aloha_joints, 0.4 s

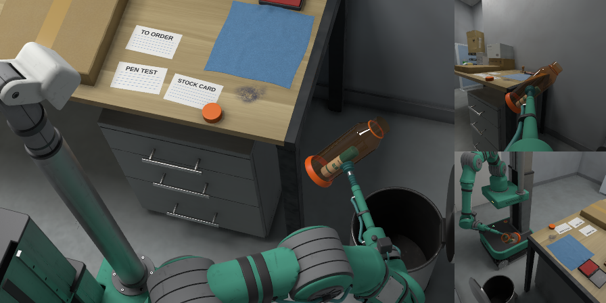R joints -34 33 56 71 58 107 -26, 295 527 789, -52 85 -1, 83 51 21, 0. Torso joints 455. Camera 426 -211 2265, -23 42 -88, 95 29 -11
[-0.594, 0.576, 0.969, 1.247, 1.012, 1.872, -0.458, 0.00, 0.455]

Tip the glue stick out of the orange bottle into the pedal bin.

[-0.542, 0.809, 0.945, 1.149, 0.970, 1.869, -0.298, 0.00, 0.455]
